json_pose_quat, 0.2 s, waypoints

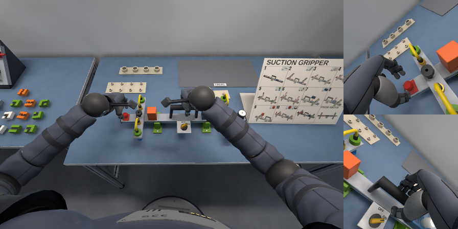R 517 -10 131, 0 0 -100, 97 23 0, 40, tips 15 20 124, 21 74 125, 4 75 125, -13 76 122, -28 78 109. L 489 255 110, 2 -1 -100, -99 -12 -2, 38, tips 15 -20 124, 24 -74 126, 6 -73 125, -10 -40 66, -21 -39 59. Base. Head 6 57. Camera 120 7 690, 54 6 -84, 10 -99 0
{"right": {"position": [0.517, -0.010, 0.131], "rotation": [0.001, 0.622, 0.783, 0.000], "gripper": 0.040, "thumb": [0.015, 0.020, 0.124], "index": [0.021, 0.074, 0.125], "middle": [0.004, 0.075, 0.125], "ring": [-0.013, 0.076, 0.122], "little": [-0.028, 0.078, 0.109]}, "left": {"position": [0.489, 0.255, 0.110], "rotation": [0.004, -0.747, 0.665, -0.008], "gripper": 0.038, "thumb": [0.015, -0.020, 0.124], "index": [0.024, -0.074, 0.126], "middle": [0.006, -0.073, 0.125], "ring": [-0.010, -0.040, 0.066], "little": [-0.021, -0.039, 0.059]}, "base": [0.000, 0.000, 0.000], "head": [0.103, 0.994]}

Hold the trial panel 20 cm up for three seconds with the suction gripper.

{"right": {"position": [0.517, -0.010, 0.132], "rotation": [0.002, 0.622, 0.783, 0.001], "gripper": 0.029, "thumb": [0.015, 0.025, 0.124], "index": [0.021, 0.069, 0.125], "middle": [0.004, 0.070, 0.125], "ring": [-0.013, 0.068, 0.122], "little": [-0.028, 0.074, 0.109]}, "left": {"rotation": [0.003, -0.744, 0.668, -0.010], "gripper": 0.039, "middle": [0.006, -0.073, 0.126]}, "head": [0.102, 0.993]}
